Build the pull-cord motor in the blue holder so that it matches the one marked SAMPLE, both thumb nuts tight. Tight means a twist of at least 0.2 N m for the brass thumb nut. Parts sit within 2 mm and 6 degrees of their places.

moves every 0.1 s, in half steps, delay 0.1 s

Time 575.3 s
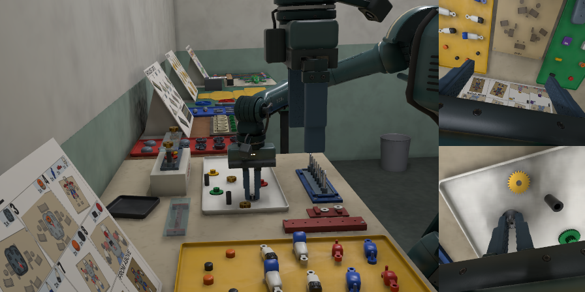C515 R517600518501600499400501499012e563538577 L525529382500600500499500400110e595473356

R501476498
R499458497
R500444500
R504430501
R510426502
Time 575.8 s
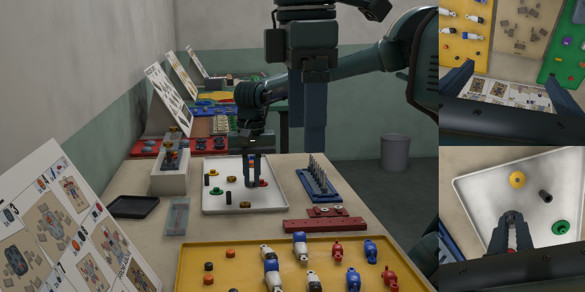C515 R517590518501600499400501499012e562535578 L525529382500600500499500400110e595473356

R525430503
R543442506
R559462508
R570480508
R575494510
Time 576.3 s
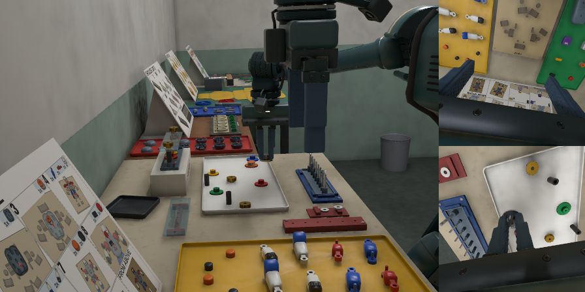C515 R528575519500600499400500499012e564529583 L525529382500600500499500400110e595473356

R577502513
R577504513
R577502511
R574500510
R567502509
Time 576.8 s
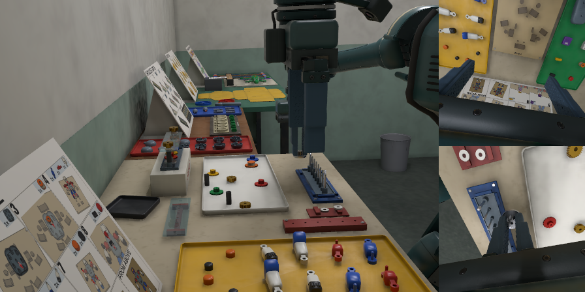C515 R549574523500600499400500499012e574529592 L525529382500600500499500400110e595473356

R555502507
R543500506
R528500505
R516502502
R508502501
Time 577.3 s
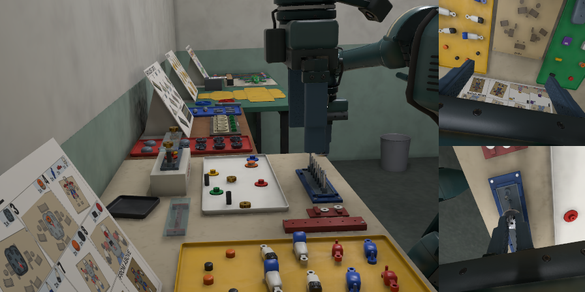C515 R561575525501600499400501499012e580528596 L525529382500600500499500400110e595473356

R504500501
hold
R500500500
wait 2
R500506500
R500512500
R500516500
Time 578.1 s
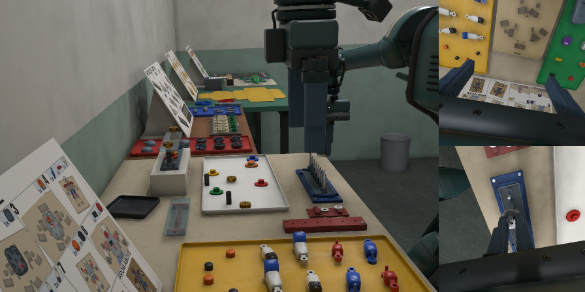C515 R562575525501600499400501499012e580529596 L525529382500600500499500400110e595473356

R500520500
R500524500
R497526501
R499522502
R500518500
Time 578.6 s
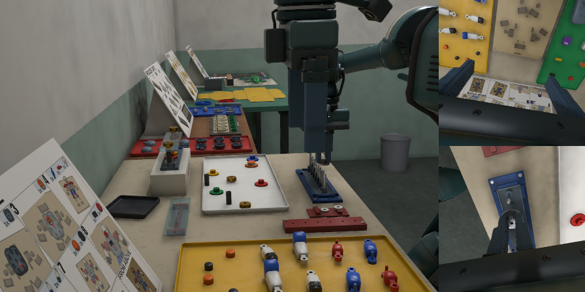C515 R561581525501600500400501499012e581531596 L525529382500600500499500400110e595473356

R500512500
R500506500
R500502500
R500502500
hold
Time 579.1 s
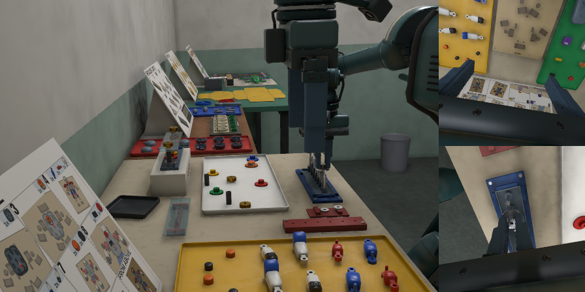C515 R561584525501600499400501499012e582532597 L525529382500600500499500400110e595473356

hold
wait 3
R502500501
hold
R502502501
hold
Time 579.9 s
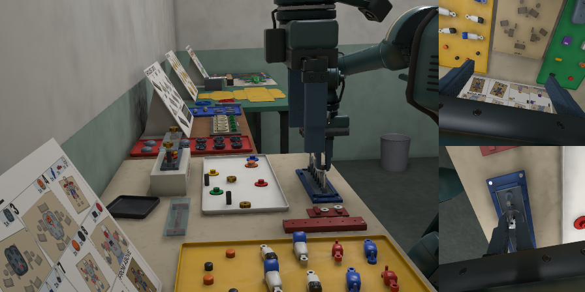C515 R562584525501600499400501499012e582532597 L525529382500600500499500400110e595473356

R500500500
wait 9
R499502502
hold
R500502500
R500502500
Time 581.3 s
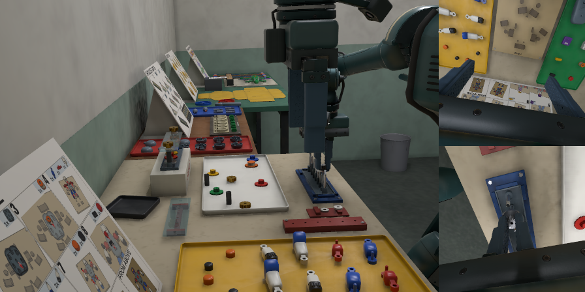C515 R562585525501600499400501499012e582532597 L525529382500600500499500400110e595473356

R500502500
R500502500
R498502499
R498502499
R500504500
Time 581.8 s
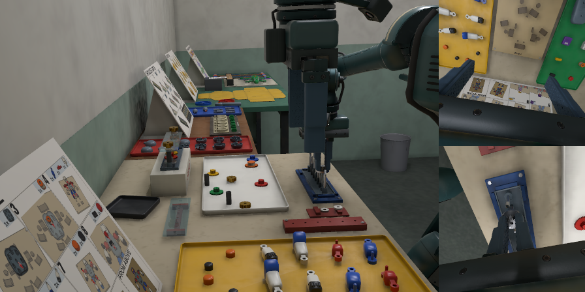C515 R561585525501600500400501499012e582533597 L525529382500600500499500400110e595473356

hold
R500504500
R501506498
R501506498
R500506500
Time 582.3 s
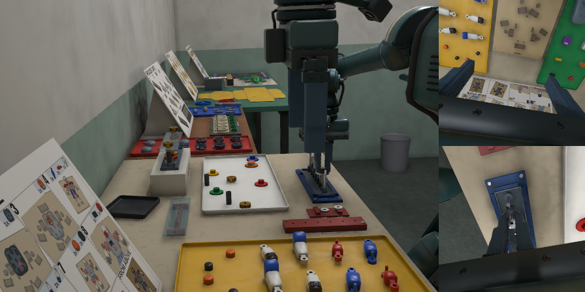C515 R562587525501600500400501499012e583533597 L525529382500600500499500400110e595473356

R499506502
R499506502
R502506501e502494501
R502508501
R500506500
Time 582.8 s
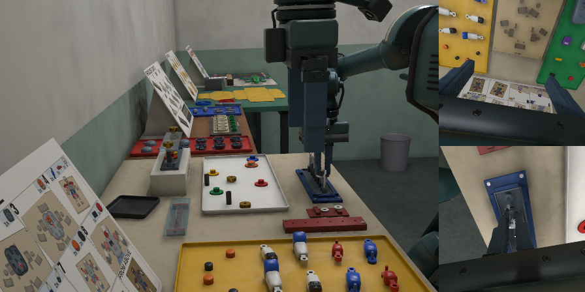C515 R562588525501600500400501499012e583533597 L525528382500600500499500400110e595473356

hold
hold
hold
R498502499
R498506499
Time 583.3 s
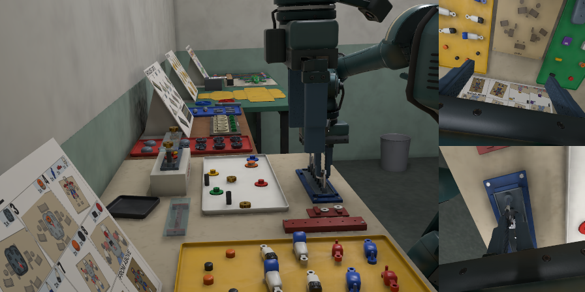C515 R562589525501600500400501499012e583533597 L525529382500600500499500400110e595473356

R500508500
R502510501
R502512501
R500512500
R500512500
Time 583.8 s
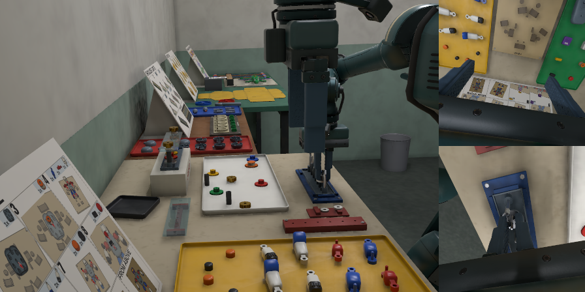C515 R562592525501600499400501499012e583534596 L525529382500600500499500400110e595473356

R500512500
R500510500
R500508500
R500508500
R500508500
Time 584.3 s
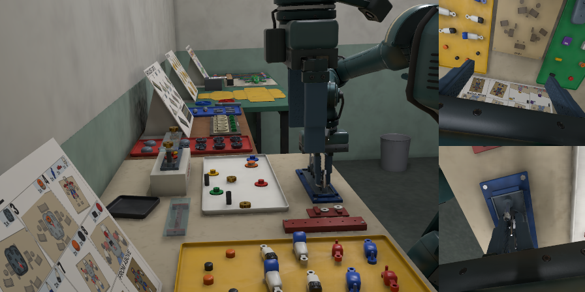C515 R562595525501600499400501499012e584535596 L525529382500600500499500400110e595473356

R500506500
R500504500
R500504500
R500504500
hold
R500506500
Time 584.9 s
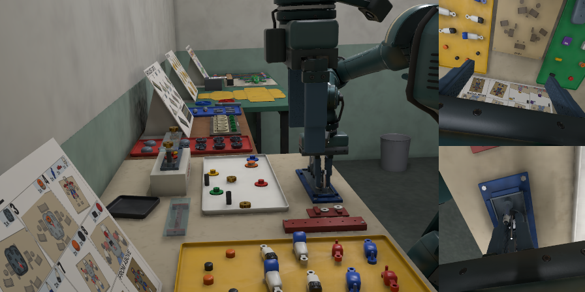C515 R561596525501600500400501499012e584536596 L525529382500600500499500400110e595473356

hold
R500500500
hold
hold
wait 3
R500500500500500500514
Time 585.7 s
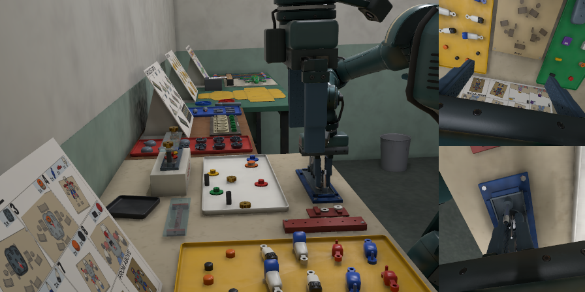C515 R561596525501600499400501499012e584536596 L525529382500600500499500400110e595473356

R500500500500500500512
hold
hold
hold
hold
R500488500
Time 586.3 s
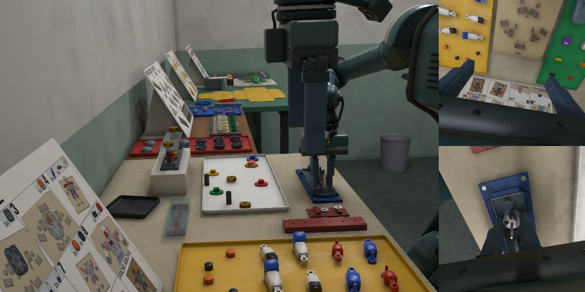C515 R561596525501600499400501499024e584536596 L525529382500600500499500400110e595473356

R500474500
R500458500
R500444500
R497430503
R488428508
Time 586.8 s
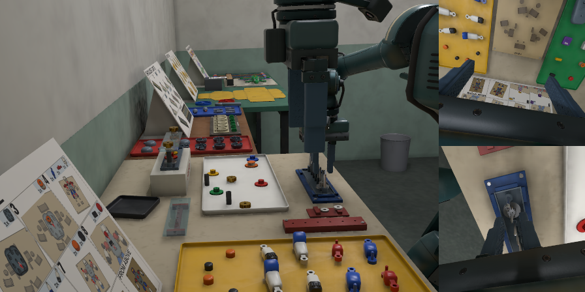C515 R561585525501600499400501499024e583533597 L525529382500600500499500400110e595473356

R467448519
R443472529
R430490537
R426502540
R426508540
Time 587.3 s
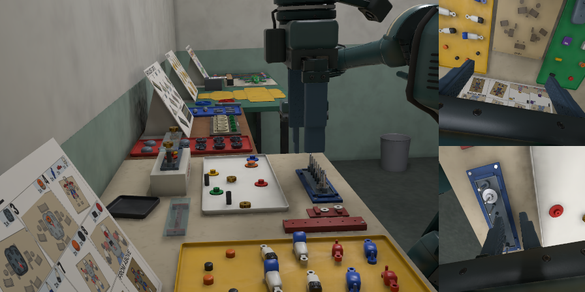C515 R549576532501600499400501499024e583527598 L525529382500600500499500400110e595473356

R428512540
R429512539
R430516537
R441534528
R460556521
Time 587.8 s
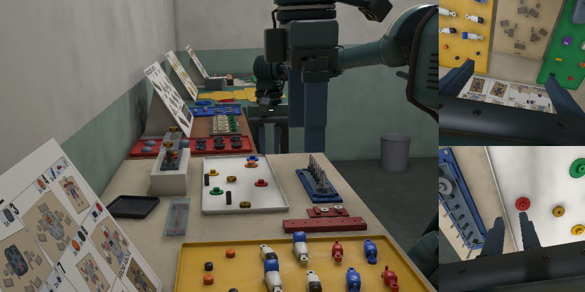C515 R529579542501600499400501499024e581527597 L525529382500600500499500400110e595473356

R480568512
R494568504e500516496
R500558500
R498544499
R499530497
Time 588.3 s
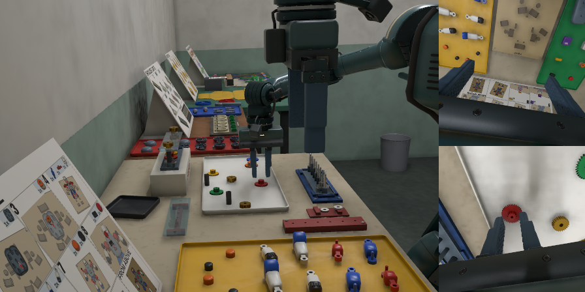C515 R525596544501600500400501499024e580532595 L525529382500600500499500400110e595473356

R501518498
R500508500
R500504500
hold
hold
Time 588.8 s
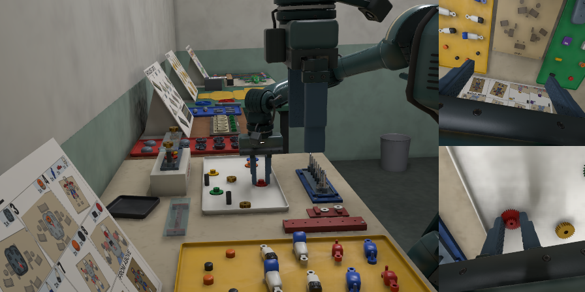C515 R525600544501600499400501499024e580534594 L525529382500600500499500400110e595473356

hold
R500500500500500500476
hold
hold
hold
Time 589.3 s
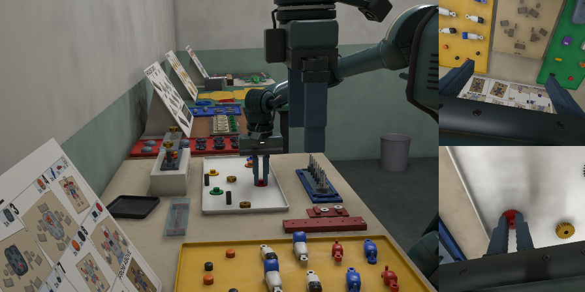C515 R525600544501600499400501499012e580534594 L525529382500600500499500400110e595473356

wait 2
R502490501
R502476501
R499458502
R497444501
R502432501
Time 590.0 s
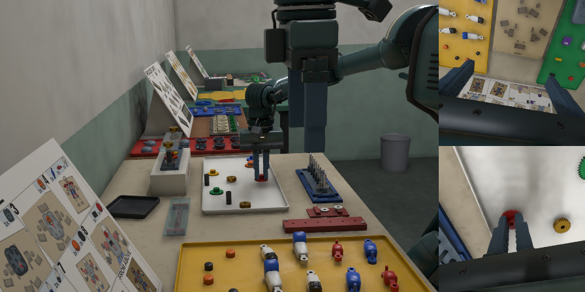C515 R525593544501600499400501499011e580531595 L525529382500600500499500400110e595473356

R507424498
R525430491
R543442483
R560464479
R570482476
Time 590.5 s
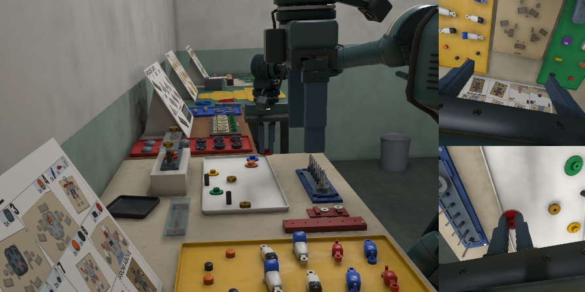C515 R530577542500600499400500499011e581526597 L525529382500600500499500400110e595473356

R576496472
R576502470
R574504471
R568502475
R556500479
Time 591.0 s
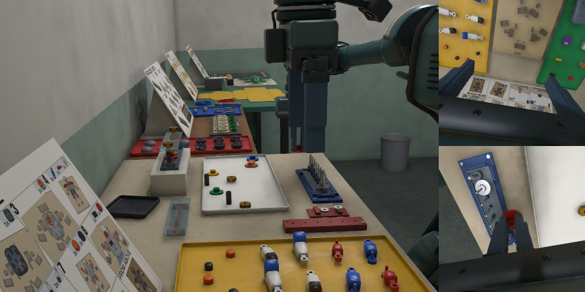C515 R550575535500600500400500499011e586526600 L525529382500600500499500400110e595473356

R545502485
R530502490
R516500493
R508498497
R505498498
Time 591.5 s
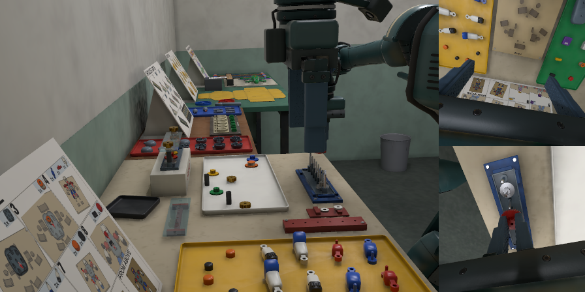C515 R561575532501600500400501499011e588526601 L525529382500600500499500400110e595473356

hold
R501500498
hold
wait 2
R500504500
R500508500
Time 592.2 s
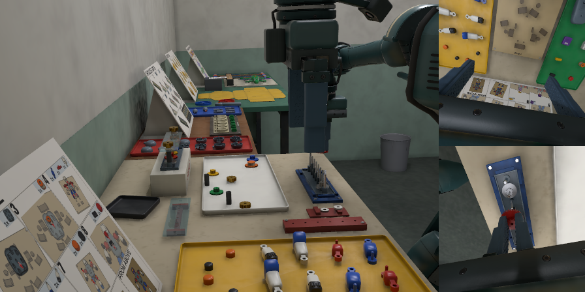C515 R561575531501600500400501499011e587526601 L525529382500600500499500400110e595473356

R500514500
R500520500
R501526498e502502501
R501526498
R500522500
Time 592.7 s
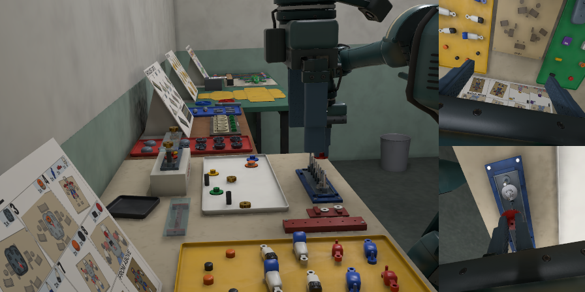C515 R562579531501600500400501499011e588527601 L525529382500600500499500400110e595472356

R501518498
R499512497
R498506499
hold
R501502503
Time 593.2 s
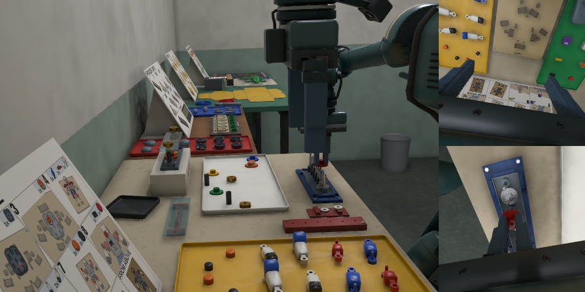C515 R561583531501600499400501499011e588529600 L525529382500600500499500400110e595472356

hold
hold
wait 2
R498502499
hold
R500504500
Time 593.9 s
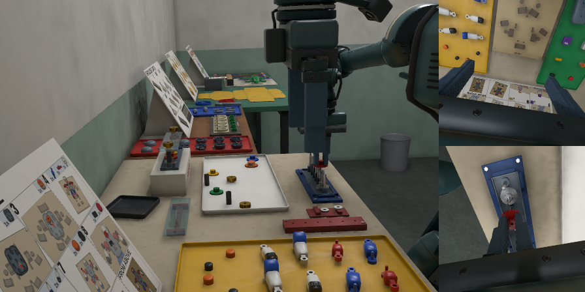C515 R561584531501600499400501499011e588529601 L525529382500600500499500400110e595472356

hold
hold
R500502500
R500504500
R500504500
R500504500
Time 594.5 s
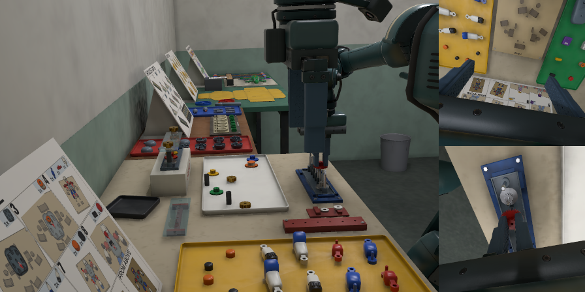C515 R561585531501600500400501499011e588529601 L525529382500600500499500400110e595472356

R500506500
R500506500
R500506500
R500508500
R500508500
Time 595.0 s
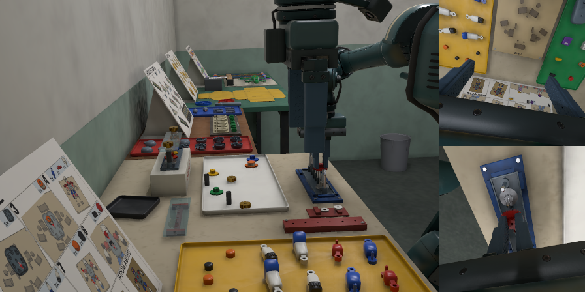C515 R561586531501600499400501499011e588529600 L525529382500600500499500400110e595472356

R500508500
R502508501
R500510500
R500510500
R500510500
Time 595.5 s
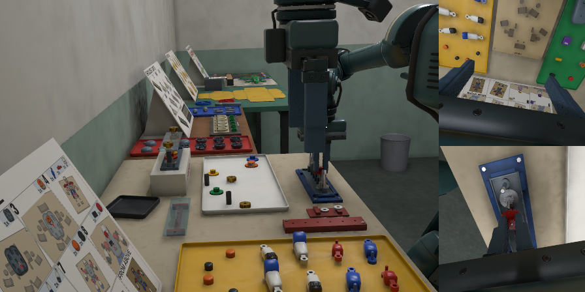C515 R561589531501600500400501499011e589530600 L525529382500600500499500400110e595472356

R500510500
R500510500
R500510500
R500512500
R500510500
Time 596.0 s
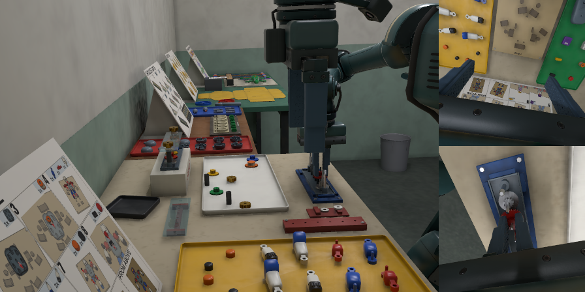C515 R561591531501600499400501499011e589531600 L525529382500600500499500400110e595472356

R500506500
R500504500
R500504500
R498504499
R498504499
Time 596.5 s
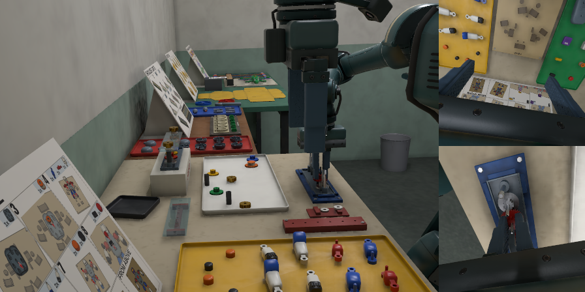C515 R561593531501600499400501499011e589532600 L525529382500600500499500400110e595472356

R500504500
hold
R500502500
R500504500
R500504500
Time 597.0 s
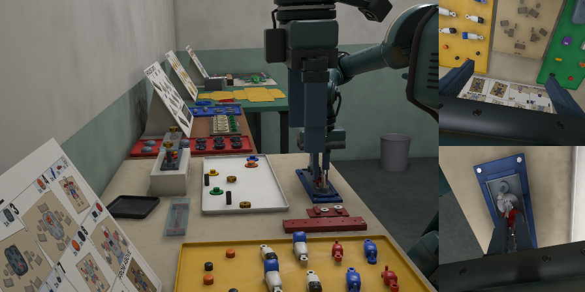C515 R561594531501600499400501499011e589533600 L525529382500600500499500400110e595472356

R500504500
hold
R500500500
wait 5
R500500500500500500515
R500500500500500500512
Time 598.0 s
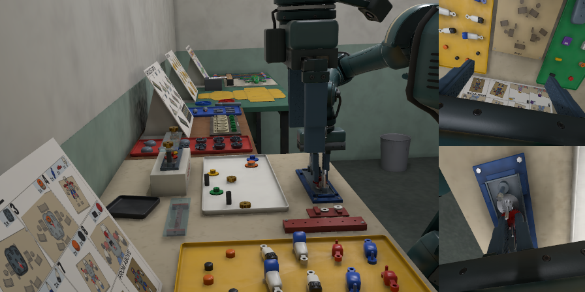C515 R561595531501600499400501499011e589533600 L525529382500600500499500400110e595472356

hold
hold
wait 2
R500488500
R500474500
R500454500
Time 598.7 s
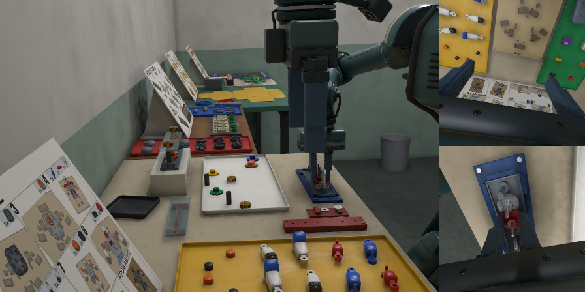C515 R561594531501600500400501499023e589533600 L525529382500600500499500400110e595472356

R500438500
R497424501
R493418502
R479422509
R461432521
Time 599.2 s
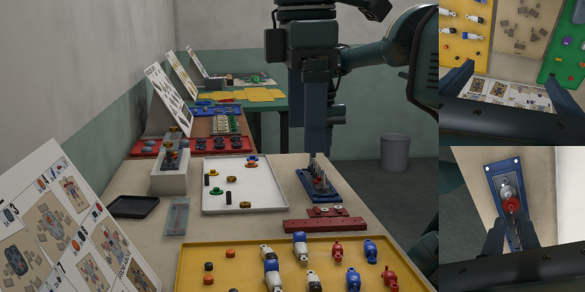C515 R561576531501600499400501499023e587526601 L525529382500600500499500400110e595472356

R444456534
R432478542
R427494544
R425500543
R426500542
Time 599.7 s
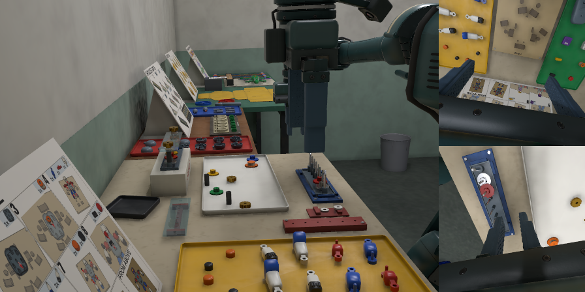C515 R545566540501600499400501499023e587522601 L525529382500600500499500400110e595472356

R425498543
R425498543
R425500543e477494489
R425500543
R422498545
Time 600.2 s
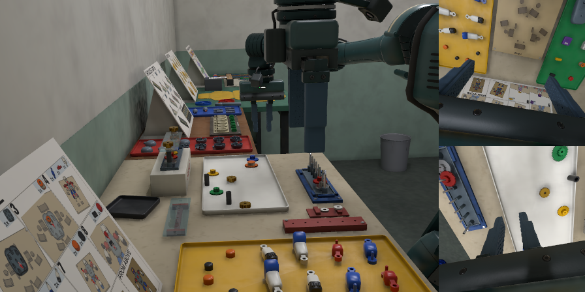C515 R525566551501600499400501499023e582522599 L525529382500600500499500400110e595473356

R424498545
R427500544
R428500540
R432500536
R443502531
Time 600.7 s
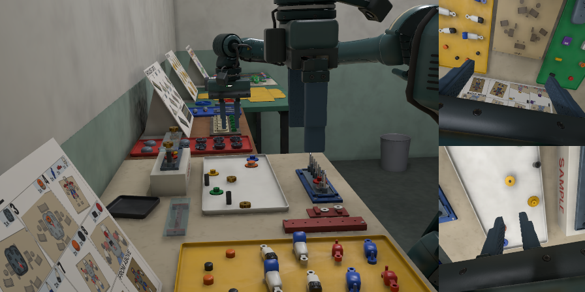C515 R505565563502600499400502499023e573522592 L525529382500600500499500400110e595473356

R454502525
R469500518
R480500512
R491500507
hold
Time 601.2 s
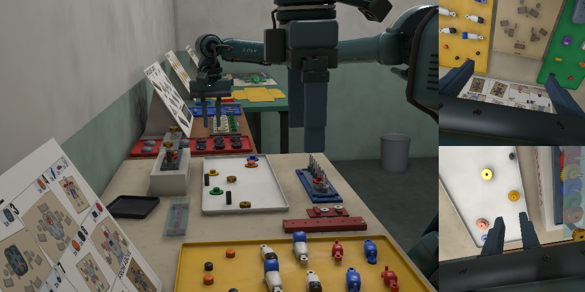C515 R494566569501600499400501499023e566521587 L525529382500600500499500400110e595473356

hold
hold
R500510500
R500520500
R497536501
R497548501
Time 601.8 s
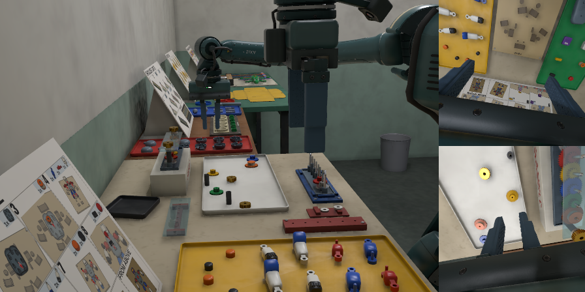C515 R493568569501600500400501499023e566521586 L525529382500600500499500400110e595473356

R497560501
R500564500
R499566502
R499566504
R501562503
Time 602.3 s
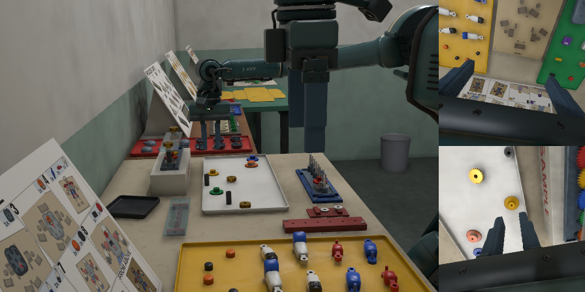C515 R493583570501600500400501499023e566527585 L525529382500600500499500400110e595473356

R502556501
R501546498
R500536496
R499524497
R500514500
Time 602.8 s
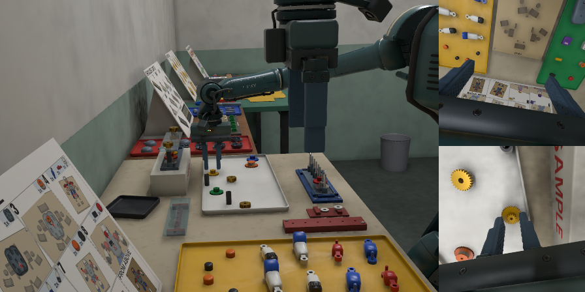C515 R493597569501600499400501499023e566533584 L525529382500600500499500400110e595473356

R500508500
R500506500
hold
hold
hold
R500500500500500500476
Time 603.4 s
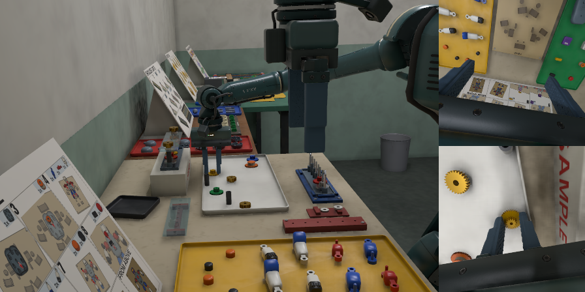C515 R493600569501600499400501499023e566534583 L525529382500600500499500400110e595473356

hold
hold
hold
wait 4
R501490498
R501478498
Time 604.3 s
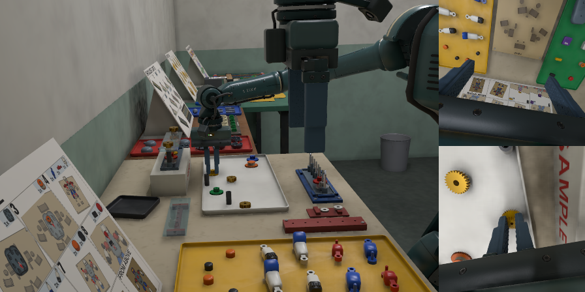C515 R493600569501600499400501499012e566534583 L525529382500600500499500400110e595473356

R500460500
R500444500
R503432499
R506428496
R519430490
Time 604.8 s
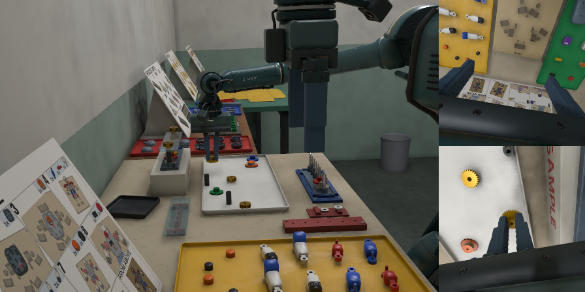C515 R493588569501600500400501499012e567529585 L525529382500600500499500400110e595473356

R533438483
R548456476
R560474472
R566490468
R570500465
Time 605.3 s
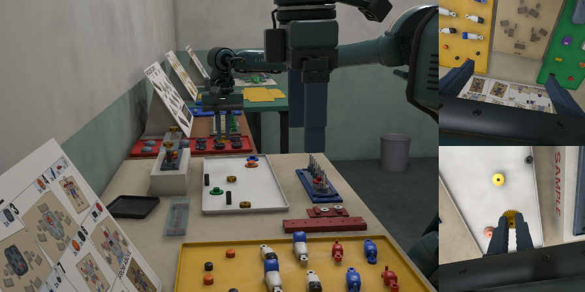C515 R503574564500600500400500499012e573525592 L525529382500600500499500400110e595473356

R570504465
R568504469
R571502468
R570500465
R570502465
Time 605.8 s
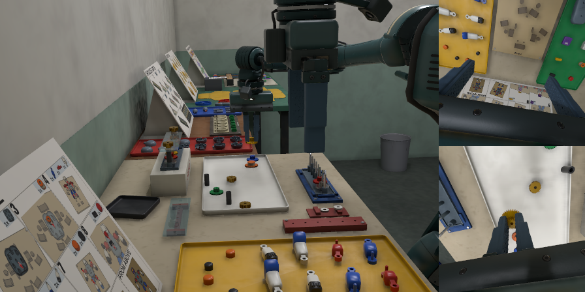C515 R522574556500600500400500499012e583525599 L525529382500600500499500400110e595473356

R567502466
R566502468
R567502466
R565502466
R563500467
